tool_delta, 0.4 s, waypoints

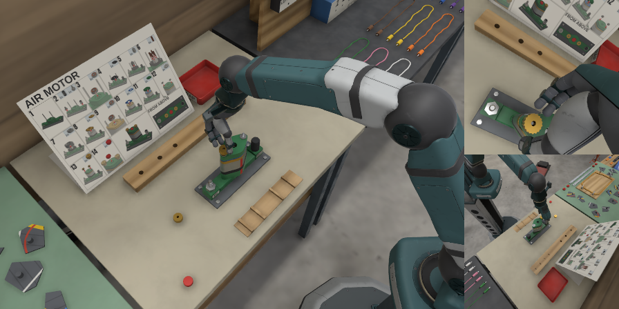R -22 791 586, 20 90 -38, -55 42 72, 42, tips 15 19 124, 21 76 125, 4 75 125. Base. Camera 964, 0 82 58, 100 0 0

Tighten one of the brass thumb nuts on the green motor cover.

R502499505465456440499t500501500i500499500m500500500 B500500500
